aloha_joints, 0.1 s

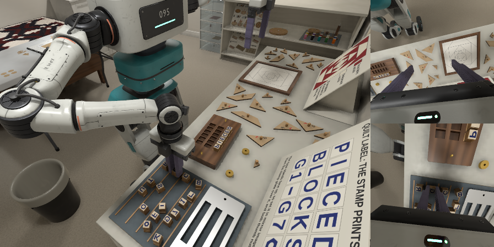R joints 73 60 -91 116 -105 80 -37, 392 -261 810, 0 0 -100, 100 8 0, 18. L joints 105 77 -82 123 -75 107 -132, 339 340 1037, 0 0 -100, 0 100 0, 128. Torso joints 353. Base. Camera 691 -540 1387, -49 56 -67, 77 63 -4
[1.836, 1.350, -1.436, 2.142, -1.301, 1.865, -2.303, 1.00, 1.270, 1.043, -1.581, 2.018, -1.828, 1.391, -0.653, 0.14, 0.353, 0.000, 0.000, 0.000]

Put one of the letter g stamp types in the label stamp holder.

[1.835, 1.350, -1.437, 2.143, -1.302, 1.864, -2.304, 1.00, 1.286, 1.045, -1.591, 2.022, -1.819, 1.392, -0.652, 0.10, 0.354, 0.000, 0.000, 0.000]
